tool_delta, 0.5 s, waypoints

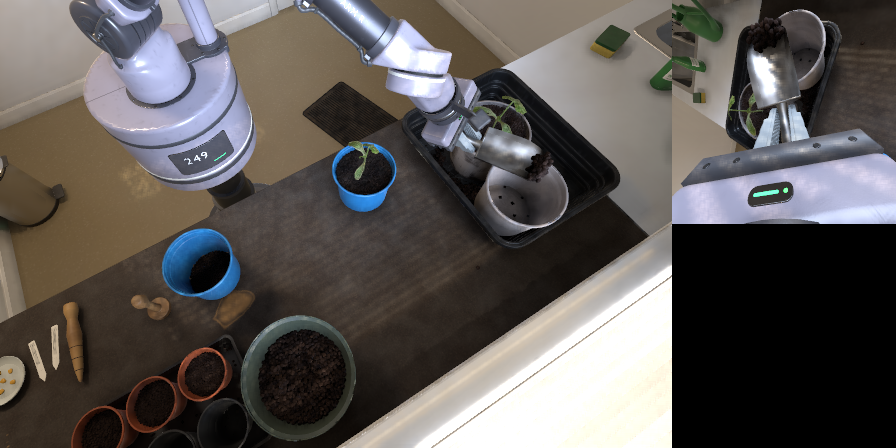R 248 589 433, 56 82 13, -45 43 -79, 17. Camera 1712, -3 92 40, 100 4 0

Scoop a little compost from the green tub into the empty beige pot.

R502494499504498507483
